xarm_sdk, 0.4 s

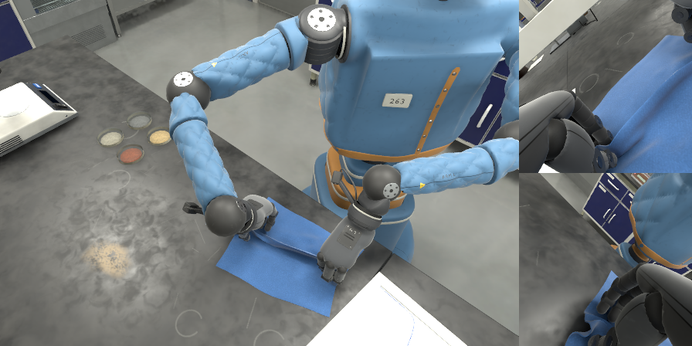R 406 -421 16, 0 0 -100, -84 54 0, 27, tips 17 25 124, 25 68 124, 6 69 125, -14 68 121. L 513 -259 17, 2 -2 -100, -75 67 -3, 0, tips 16 -39 122, 24 -51 125, 6 -50 124, -13 -48 121. Camera 870 -415 738, -66 2 -75, 4 100 -1
right.set_servo_cartesian([406.0, -420.9, 16.5, -179.9, 0.0, -122.7])
right.set_gripper_position(237)
right.move_thumb(16.8, 25.3, 123.6)
right.move_index(25.5, 68.5, 124.4)
right.move_middle(5.6, 68.6, 124.5)
right.move_ring(-14.5, 68.4, 120.9)
left.set_servo_cartesian([512.6, -259.1, 17.2, -178.1, -0.2, -131.8])
left.set_gripper_position(0)
left.move_thumb(15.8, -38.7, 122.3)
left.move_index(23.8, -50.5, 124.8)
left.move_middle(5.6, -49.8, 123.8)
left.move_ring(-12.6, -47.8, 121.1)

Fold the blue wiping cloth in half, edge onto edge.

right.set_servo_cartesian([405.8, -420.6, 10.1, -179.9, 0.0, -122.7])
right.set_gripper_position(157)
right.move_thumb(16.8, 30.1, 123.5)
right.move_index(25.5, 64.4, 124.3)
right.move_middle(5.6, 63.5, 124.4)
right.move_ring(-14.5, 63.4, 120.9)
left.set_servo_cartesian([512.5, -259.0, 16.8, -178.1, -0.2, -131.8])
left.move_thumb(21.9, -71.6, 105.1)
left.move_index(21.8, -28.7, 113.7)
left.move_middle(5.6, -39.9, 118.5)
left.move_ring(-12.8, -48.0, 121.1)
